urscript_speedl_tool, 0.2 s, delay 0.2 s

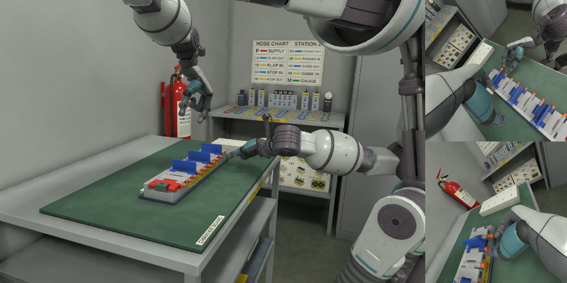R 84 362 1183, -87 42 26, 38 24 89, 12, tips 21 35 154, 23 81 155, 9 54 92. L -68 206 1148, -29 91 -28, -65 -41 -65, 46, tips 21 -13 154, 21 -103 155, 8 -55 93. Base. Camera 424, 0 25 97, 100 -2 0

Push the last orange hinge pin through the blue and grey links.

speedl(in_tool([0.016, -0.001, 0.026, 0.00, 0.00, 0.00]), a=5) # right
rq_move(229) # right
set_thumb([0.000, 0.000, 0.000]) # right
set_index([0.000, 0.000, 0.000]) # right
set_middle([0.000, 0.000, 0.000]) # right
speedl(in_tool([0.000, 0.000, 0.000, 0.00, 0.00, 0.00]), a=5) # left
rq_move(157) # left
set_thumb([0.000, 0.000, 0.000]) # left
set_index([0.000, 0.000, 0.000]) # left
set_middle([0.000, 0.000, 0.000]) # left
set_base([0.000, 0.000, 0.00])
